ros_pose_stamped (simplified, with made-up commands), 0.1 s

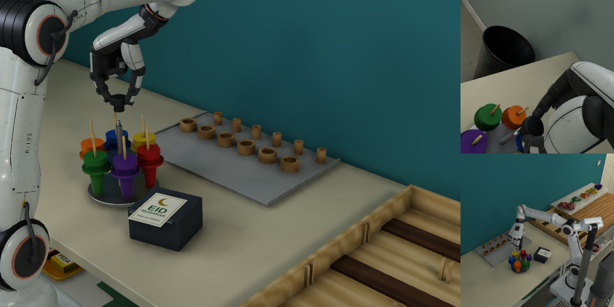R 490 234 242, -1 2 -100, -47 88 3, 17, tips 21 40 176, 21 93 178, 9 64 89, -14 61 79, -31 59 72. Base. Camera -350 -895 779, 66 61 -44, 68 -73 0
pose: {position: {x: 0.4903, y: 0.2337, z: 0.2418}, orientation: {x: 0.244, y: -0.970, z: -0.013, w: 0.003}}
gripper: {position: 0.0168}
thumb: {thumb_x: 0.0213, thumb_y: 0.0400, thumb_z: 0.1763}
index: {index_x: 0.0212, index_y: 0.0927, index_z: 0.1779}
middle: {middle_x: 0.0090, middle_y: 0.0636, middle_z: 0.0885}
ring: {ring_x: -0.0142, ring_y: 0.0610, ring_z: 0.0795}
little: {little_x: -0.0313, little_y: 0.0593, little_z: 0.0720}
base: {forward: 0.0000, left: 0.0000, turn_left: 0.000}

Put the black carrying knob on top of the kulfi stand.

pose: {position: {x: 0.4899, y: 0.2343, z: 0.2384}, orientation: {x: 0.245, y: -0.969, z: -0.012, w: 0.006}}
gripper: {position: 0.0019}
thumb: {thumb_x: 0.0227, thumb_y: 0.0627, thumb_z: 0.1695}
index: {index_x: 0.0246, index_y: 0.0704, index_z: 0.1709}
middle: {middle_x: 0.0089, middle_y: 0.0637, middle_z: 0.0886}
ring: {ring_x: -0.0147, ring_y: 0.0611, ring_z: 0.0794}
little: {little_x: -0.0306, little_y: 0.0592, little_z: 0.0719}
